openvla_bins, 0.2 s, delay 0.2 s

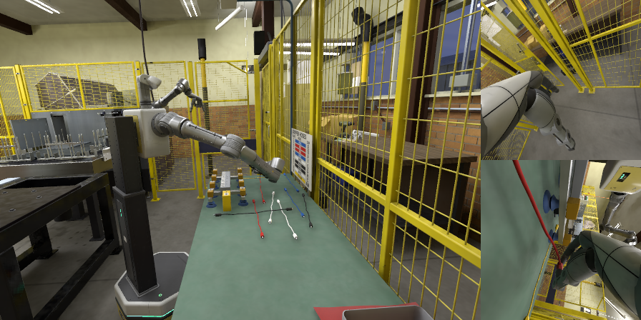R 137 88 1625, 15 26 95, -98 -10 18, 2, tips 18 38 122, 19 63 124, 7 48 68, -11 47 60. L -351 -409 2001, 4 97 22, -74 18 -64, 73, tips 9 10 133, 17 -112 134, 7 -47 81, -11 -44 72. Base. Camera 1369, -4 -97 -22

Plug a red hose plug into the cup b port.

139 118 138 138 148 146 0 128 130 127 128 126 127 128 128 128 128 128 128 128 128 128 128 128 128 181 128 128 128 128 128 128 128 128 128 128 128 128 128 128 128
